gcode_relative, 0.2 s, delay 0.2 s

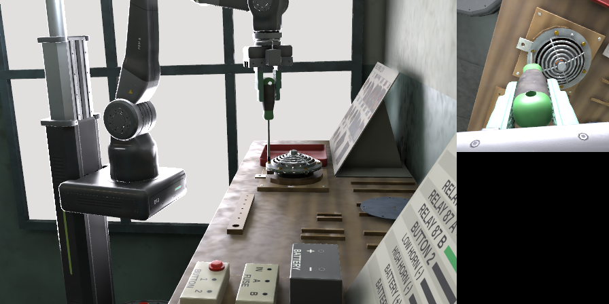R 507 -66 220, 0 0 -100, 77 63 0, 31. Base. Camera 893 -1253 378, -38 90 -23, 92 38 -4

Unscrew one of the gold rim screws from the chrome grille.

G91 G1 X0.7 Y-0.5 Z6.0 A0.1 B-0.2 C0.7 S21.4
